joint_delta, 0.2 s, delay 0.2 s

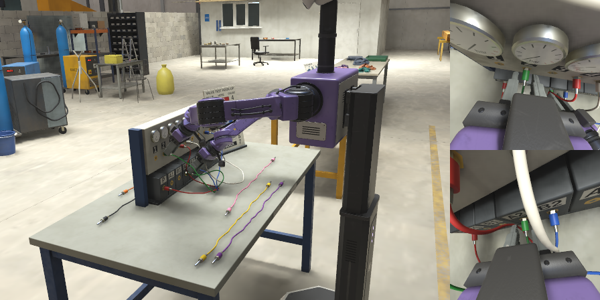R joints 73 8 73 70 24 46 -95, 623 77 78, 62 31 -72, 8 -94 -34, 29. L joints 90 48 75 100 29 68 -125, 641 211 209, 64 5 -76, 7 -100 0, 29. Torso joints 843. Base. Camera -368 1524 729, 47 -83 -30, -87 -49 -2

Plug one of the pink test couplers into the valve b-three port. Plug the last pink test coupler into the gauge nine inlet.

R624591503735494680510500 L553564486644464603533500 B500500500
